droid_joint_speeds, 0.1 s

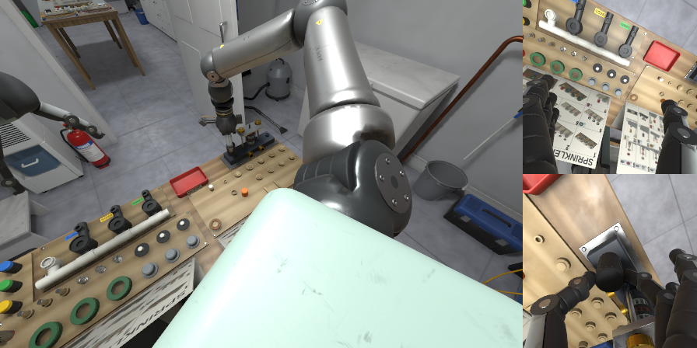R joints -53 123 30 93 -61 17 167, 512 -480 86, 0 0 -100, 68 -73 0, 30, tips 0 -25 145, 23 78 145, 0 23 147, -23 80 145. L joints 133 -14 -121 57 -83 57 -118, 556 -67 363, 0 0 -100, 0 -100 0, 126, tips 0 76 145, 23 -74 147, 0 -74 147, -23 -74 147. Torso joints 731. Camera 95 -67 622, 33 -52 -79, -84 -54 0

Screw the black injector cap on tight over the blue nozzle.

[0.00, 0.00, 0.00, 0.00, 0.00, 0.00, 0.00, 0.75, 0.000, 0.000, 0.000, 0.000, 0.000, 0.000, 0.000, 0.000, 0.000, 0.000, 0.000, 0.000, 0.00, 0.00, 0.00, 0.00, 0.00, 0.00, 0.00, 0.00, 0.000, 0.000, 0.000, 0.000, 0.000, 0.000, 0.000, 0.000, 0.000, 0.000, 0.000, 0.000, 0.000]
